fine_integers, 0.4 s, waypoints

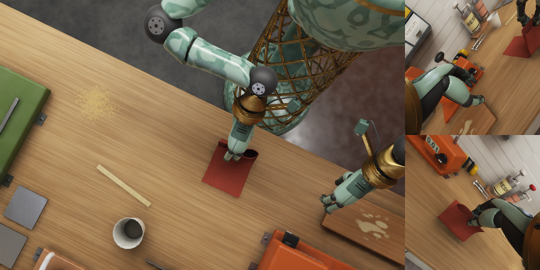R 379 -51 84, 5 0 -100, 100 3 5, 0, tips 13 45 103, 18 57 105, 3 59 106. L 382 169 124, 5 -2 -100, -97 23 -6, 31, tips 13 -18 104, 18 -61 105, 3 -61 105. Camera 478 -83 936, -10 -6 -99, -44 90 -1
37854,-5076,8411,21620,22314,517,21,1269,4516,10295,1773,5722,10516,295,5873,10578,38181,16907,12400,-19229,24416,-728,3081,1276,-1768,10441,1796,-6098,10523,346,-6119,10499

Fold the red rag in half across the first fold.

40710,-5139,7806,22270,22810,-820,0,1419,5433,9957,1736,4821,10246,315,5447,10431,38191,16919,12402,-19228,24418,-734,3113,1275,-1701,10362,1806,-6119,10474,352,-6189,10511
